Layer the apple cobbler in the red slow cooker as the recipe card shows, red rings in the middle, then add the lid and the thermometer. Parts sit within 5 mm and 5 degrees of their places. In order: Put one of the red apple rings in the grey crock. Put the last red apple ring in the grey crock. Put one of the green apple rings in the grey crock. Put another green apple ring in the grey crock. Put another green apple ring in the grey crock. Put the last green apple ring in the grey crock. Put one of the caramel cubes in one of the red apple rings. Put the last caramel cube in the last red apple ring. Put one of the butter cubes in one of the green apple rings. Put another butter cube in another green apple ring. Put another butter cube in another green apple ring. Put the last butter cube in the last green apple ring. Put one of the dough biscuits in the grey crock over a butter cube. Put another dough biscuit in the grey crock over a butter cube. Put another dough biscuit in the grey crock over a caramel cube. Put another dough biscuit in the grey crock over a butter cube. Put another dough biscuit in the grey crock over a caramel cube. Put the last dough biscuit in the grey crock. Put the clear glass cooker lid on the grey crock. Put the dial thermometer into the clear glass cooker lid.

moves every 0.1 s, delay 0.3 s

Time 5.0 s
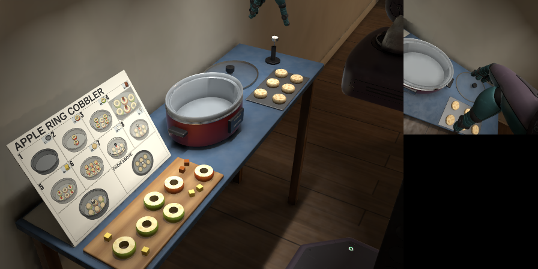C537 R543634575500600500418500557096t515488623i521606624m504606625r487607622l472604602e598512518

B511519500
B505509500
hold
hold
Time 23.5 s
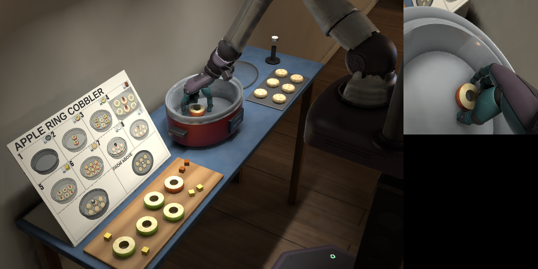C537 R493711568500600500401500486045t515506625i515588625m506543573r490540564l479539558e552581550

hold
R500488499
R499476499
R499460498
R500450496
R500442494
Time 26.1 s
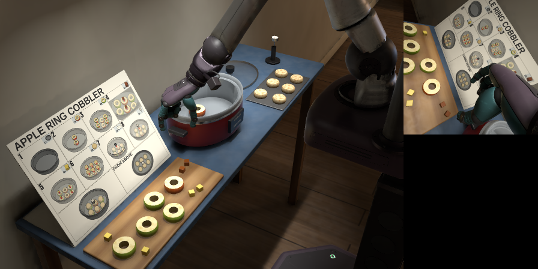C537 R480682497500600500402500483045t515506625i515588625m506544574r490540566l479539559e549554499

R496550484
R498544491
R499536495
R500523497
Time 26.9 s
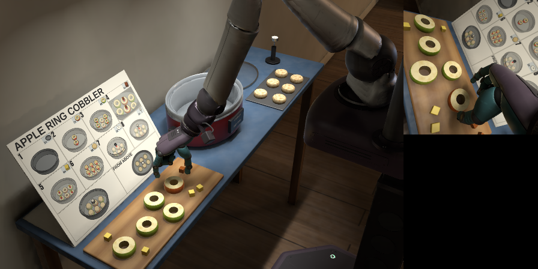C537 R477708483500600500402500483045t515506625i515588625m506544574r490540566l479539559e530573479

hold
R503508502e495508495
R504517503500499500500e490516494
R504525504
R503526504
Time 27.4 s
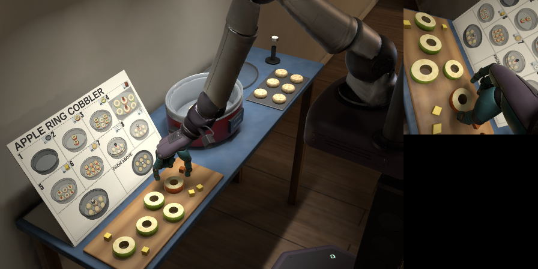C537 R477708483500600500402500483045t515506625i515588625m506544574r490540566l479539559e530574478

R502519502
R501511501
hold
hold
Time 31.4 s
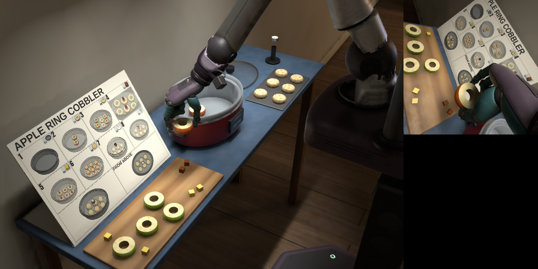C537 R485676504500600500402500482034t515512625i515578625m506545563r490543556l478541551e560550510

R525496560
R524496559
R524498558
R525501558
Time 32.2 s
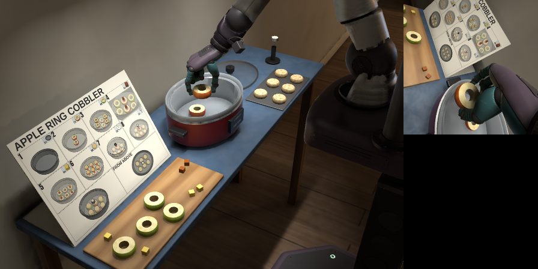C537 R499673541500600500402500482034t515512625i515578625m506545563r490543556l478541551e567550521

R513542532
R508552518500500500500
R504556506
R501554501
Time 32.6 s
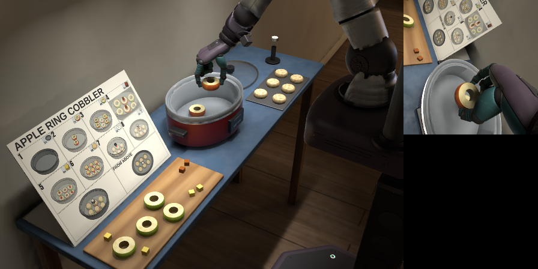C537 R505679557500600500402500483034t515512625i515578625m506545563r490543556l478541551e565556532

R501546499
R501537499e495528526
R501523499
R501512499
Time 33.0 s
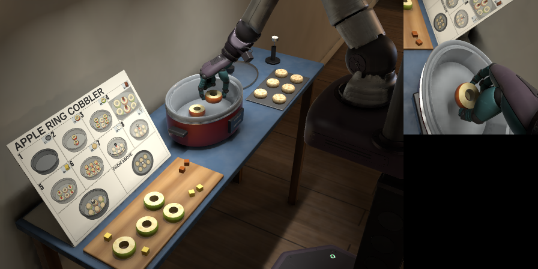C537 R506696560500600499402500482034t515512625i515578625m506545563r490543556l478541551e560567543

hold
hold
hold
hold
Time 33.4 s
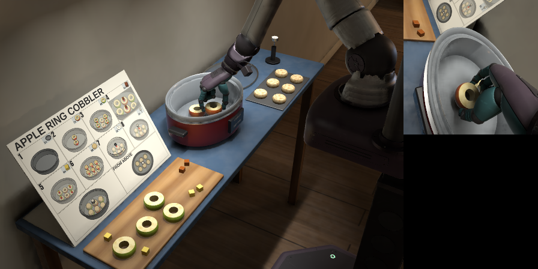C537 R506704560500600500402500482034t515512625i515578625m506545563r490543556l478541551e560571548

R501501500
R501503500
R501505500
R501506500
R501507499
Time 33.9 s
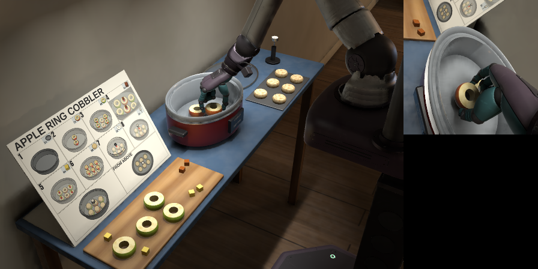C537 R506705560500600500402500483034t515512625i515578625m506545563r490543556l478541551e560572548

R501507499
R501508499
R501507500
R501507500
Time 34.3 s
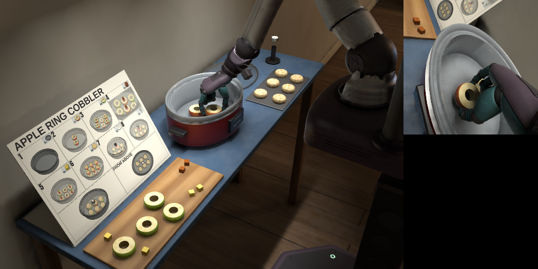C537 R506707560500600500402500483034t515512625i515578625m506545563r490543556l478541551e559573549

R501506500
R501505499
R501504500
R500503500
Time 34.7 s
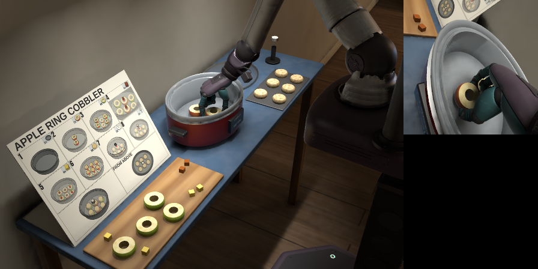C537 R506709560500600500402500483034t515512625i515578625m506545563r490543556l478541551e559575551

R501503500
R501503499
R501503499
R501503499
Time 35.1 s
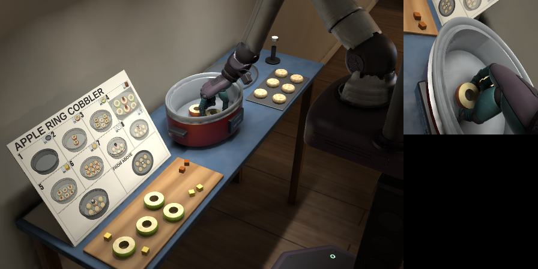C537 R506711560500600500402500483034t515512625i515578625m506545563r490543556l478541551e559577551

R501499500
R501499499
hold
hold
hold
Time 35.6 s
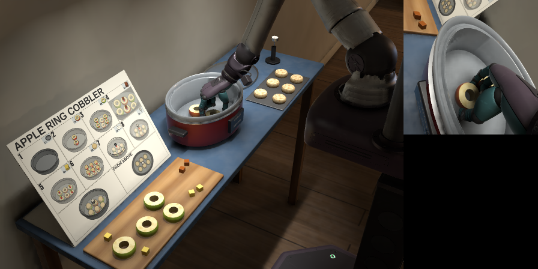C537 R506711560500600500402500483034t515512625i515577625m506545563r490543556l478541551e558577552

hold
Rt502512499m500500499
Rt501506500i500495500
Rt499500500i500501500m500500501
Rt499498500i500502500m500500501
Rt499496500i500504500
Rt500492500i500509500m500499503r500499502l500499501
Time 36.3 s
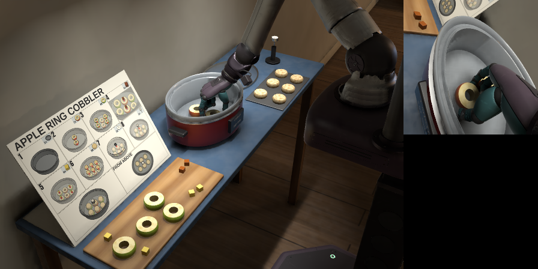C537 R506711560500600500402500483035t515512625i515578625m506545562r490543556l478541551e558577551

Rt500494500m500499506r500499504l501497503
Rt500498500i500505500m500500506r500497505l501498505
Rm500500506r500499506
Rm500500505
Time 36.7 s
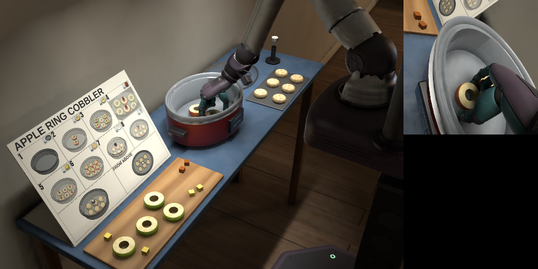C537 R506711560500600500402500483044t514506625i515585626m506544565r490542557l478541552e558577551

Rr500501503l500500502
Rr500500502
Rm500500501r500500502l500500502
Rl500500502
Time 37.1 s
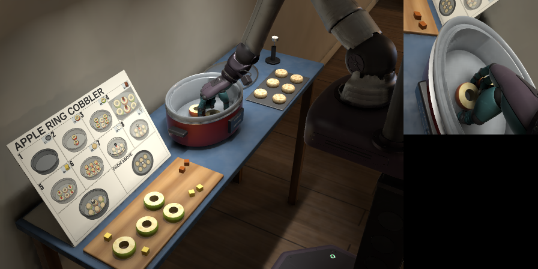C537 R506711560500600500402500483046t514505625i515588626m506544573r490540564l479539556e558577551

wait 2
R501493499
R501483498
R501469497
R500456496
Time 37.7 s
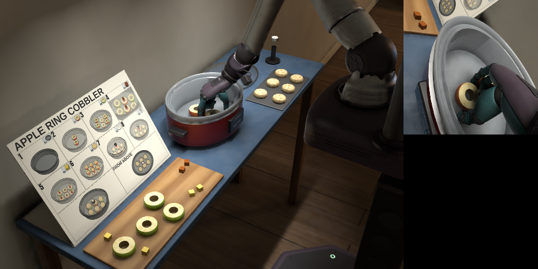C537 R506711560500600500402500483046t514505625i515588626m506544574r490541566l479539559e559577551

R499446493500499500500
R497440490
R494441484
R490445478500499500500
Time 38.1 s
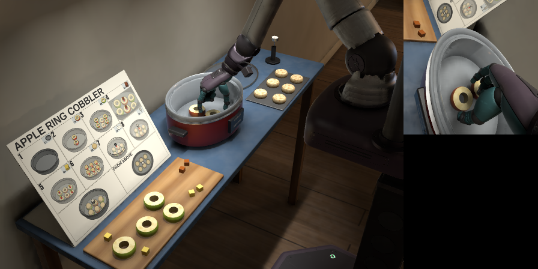C537 R506699559500600500402500482046t514505625i515588626m506544574r490541566l479539559e561568544

R486455467
R481466457500498500500
R478476449
R476483444500497500500
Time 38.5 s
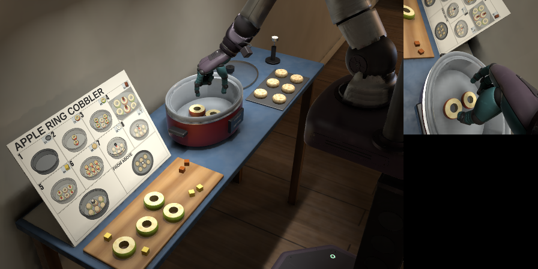C537 R503682553500600500402500481046t514505625i515588626m506544574r490541566l479539559e564556530

R476488443e498491477
R477491442500498500500e497494480
R477494442500498500500e495497483
R476497441500498500500
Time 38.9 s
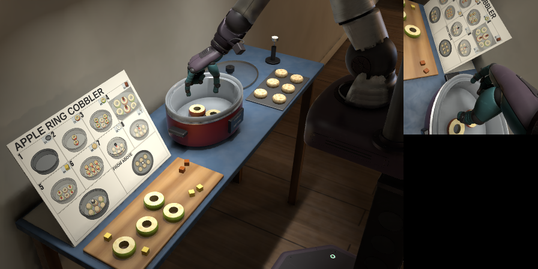C537 R496676537500600500402500479046t514505625i515588626m506544574r490541566l479539559e564551520

R475499441500498500500
R475501442500498500500
R474503441500497500500
R474505441
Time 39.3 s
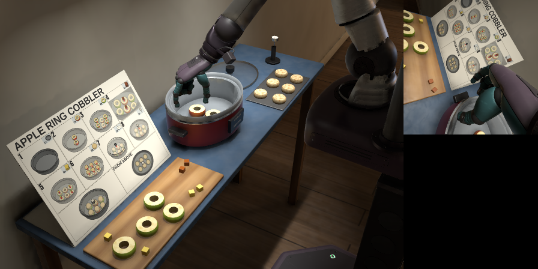C537 R488675519500600500403500477046t514505625i515588626m506544574r490541566l479539559e562550515

R474507440
R473509442499498501500
R474512443e471515481
R476514444500498500500e470514464
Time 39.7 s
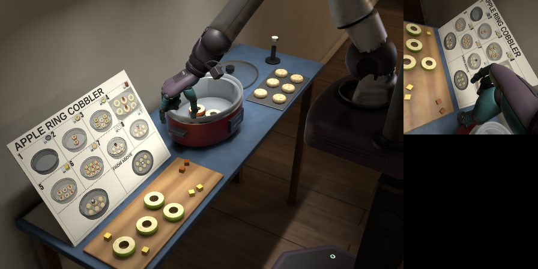C537 R479676500501600500403501475046t514505625i515588626m506544574r490541566l479539559e556552510

R479520447500498500500e468515445
R481527452e468520436
R483536459500498501500e467527433
R485544466
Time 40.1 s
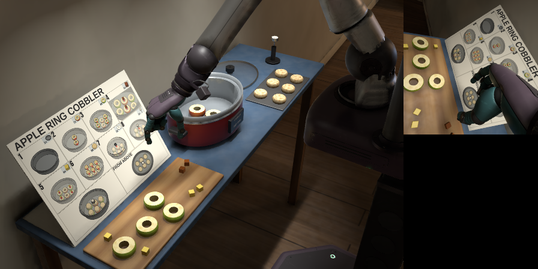C537 R471681483501600500404501473046t514505625i515588626m506544574r490541566l479539559e547557502

R489548474
R493549480
R496544487501499501500
R498538492
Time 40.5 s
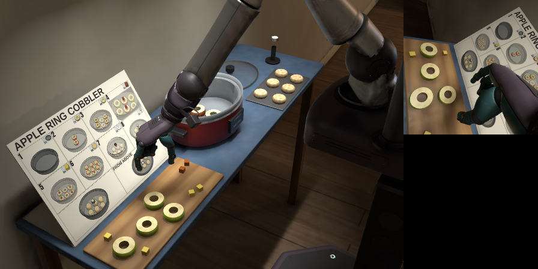C537 R466694471501600500404501471046t514505625i515588626m506544574r490541566l479539559e536566483

R499527497
R500516499
hold
R501502500
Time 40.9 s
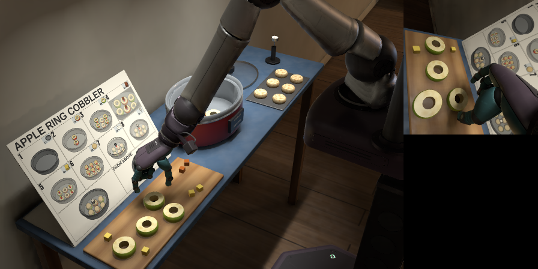C537 R465707467501600500405501470046t514505625i515588626m506544574r490541566l479539559e530576473

hold
hold
R501500500
R501507500
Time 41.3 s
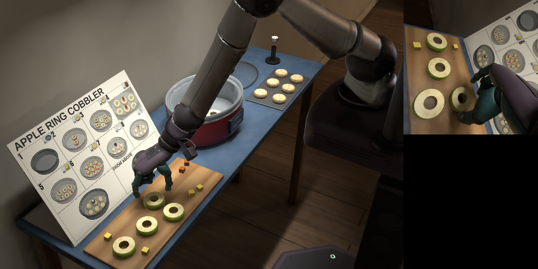C537 R464709467500600500405500470046t514505625i515588626m506544574r490541566l479539559e529578471

R500515500
R499522501
R499524501
R500518501
hold
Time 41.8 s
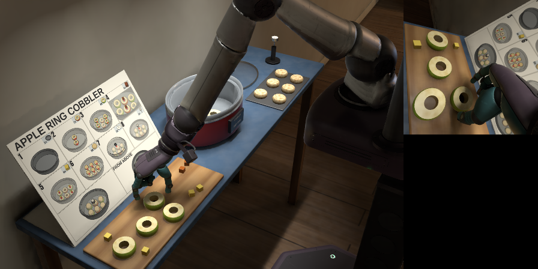C537 R464712467500600500405501470046t514505625i515588626m506544574r490541566l479539559e527581470

hold
hold
R501500500
hold
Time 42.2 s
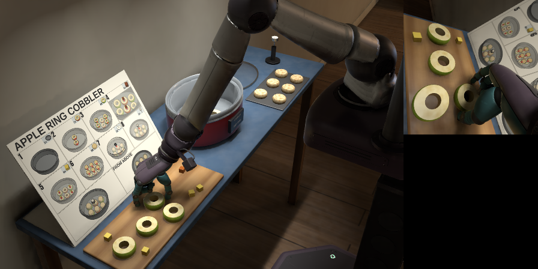C537 R464717468500600501405500470046t514505625i515588626m506544574r490541566l479539559e525586469

Rt500503500i500496500
hold
Ri500496500
Rt500503500i500496500
Ri500496500
Rt500503500i500495500
Rt500503500i500495500
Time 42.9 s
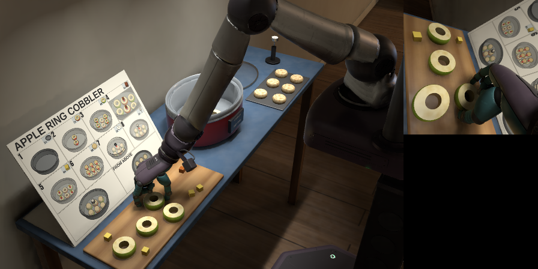C537 R464717467500600500405500470040t514508625i515583626m506544574r490541566l479539559e525586468

Rt501503500i500495500
Rt501501500i500498500
Rt501505499i501494499m500500499r500500499l500500499
Rt500510499i501490499m500500497r500500497l501500497
Rt500512499i501489498
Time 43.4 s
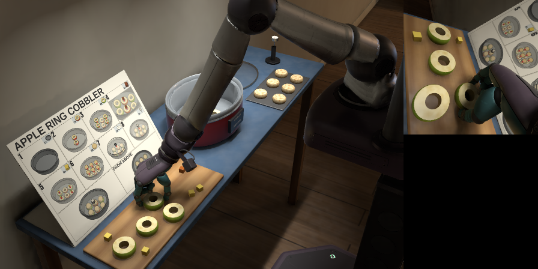C537 R464717467500600500405500470036t515510625i515579626m506544574r490541566l479539559e525586468

Rt500513499i501488498m500500497r500500497l501501497
Rm500500497r500500497l500500498
Rt501513499m500500497l500500498
R501497500m500500497r500500497l500500498
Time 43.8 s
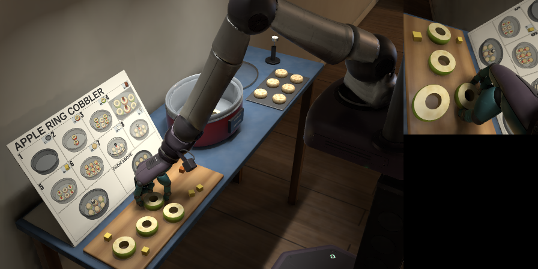C537 R464717467500600500405500470034t515511624i515577625m506544571r490541563l479539557e525586468

R502487500e505491500
R502475500m500500497r500501497l500501498
R503461502
R504451504500501500500m500500497l500501498
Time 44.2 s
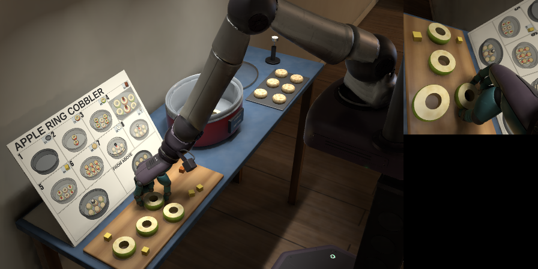C537 R464717467500600500405500470034t515511624i515577625m506544568r490540560l479539554e525585469

R506443509500502500500m500501497r499501498l500501499
R508439514
R510438520500503500500
R513440527500503500500
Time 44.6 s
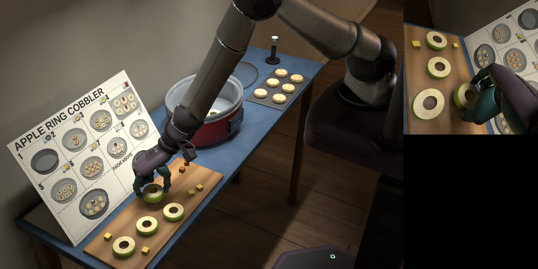C537 R464706468500600500404500471034t515511624i515577625m506544564r491541557l479541552e531574474

R516446533500504500500
R519453540500505500500
R522462547500505500500
R524470553500505500500
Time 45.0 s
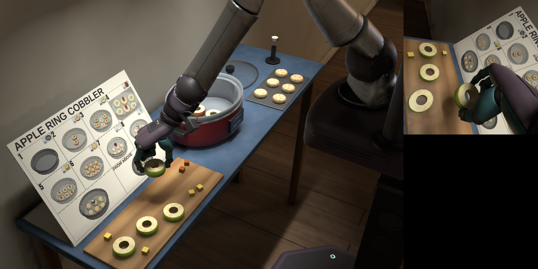C537 R467687474500600500403500474035t515511624i515577625m506545563r490542556l478541551e542560491

R525479557500505500500
R525484560500506500500
R526489561500506500500
R527491561500506500500
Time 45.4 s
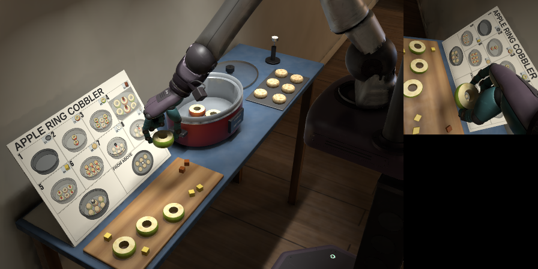C537 R473675489500600500402500479035t515511624i515577625m506545563r490542556l478541551e554554512

R528495561500505500500
R528497561499505500500
R528500560499505500500
R526502560500506500500e545520550
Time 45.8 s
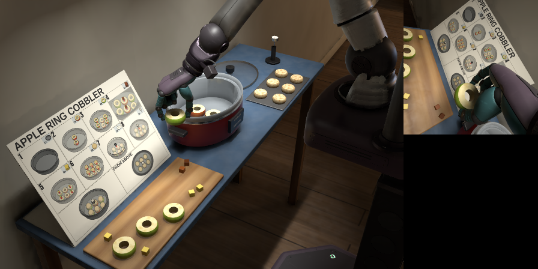C537 R481672507500600501401500485035t515511624i515577625m506545563r490542556l478541551e567554530

R525506561500506500500e542523546
R524511561500505500500
R522521557500505500500
R520531549500504500500
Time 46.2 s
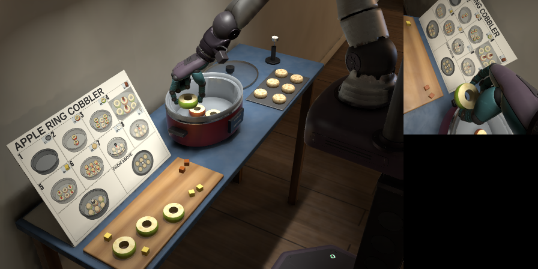C537 R489672526500600500400500491035t515511624i515577625m506545563r490542556l478541551e580560546

R514542532500503500500
R510550516
R505553505e433498474
R502551502e430503472
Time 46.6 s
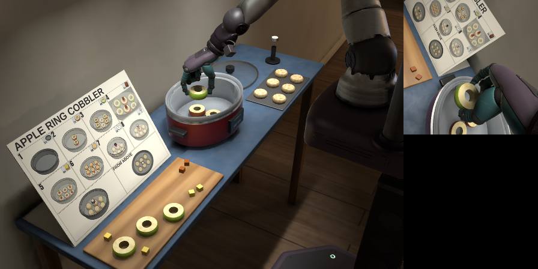C537 R496679543500600500400500496035t515511624i515577625m506545563r490542556l478541551e586567555

R501544502
R501537503
R502525502
hold
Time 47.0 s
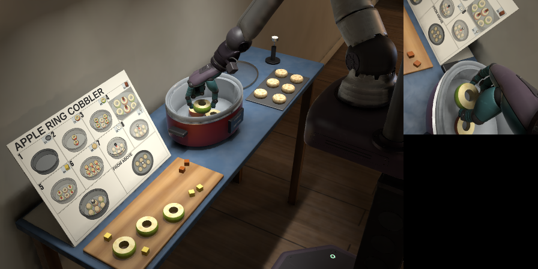C537 R497695546500600499400500497035t515511624i515577625m506545563r490542556l478541551e567568549

hold
hold
hold
hold
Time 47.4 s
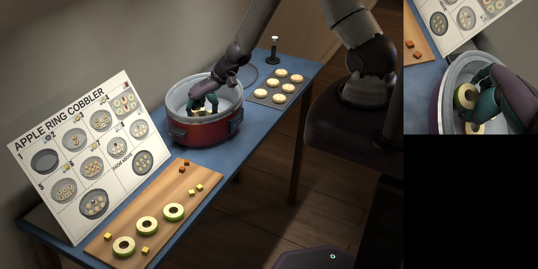C537 R497703546500600500400500497035t515511624i515577625m506545563r490542556l478541551e560571547

R501501500
R502503500
R502506501
R502507501
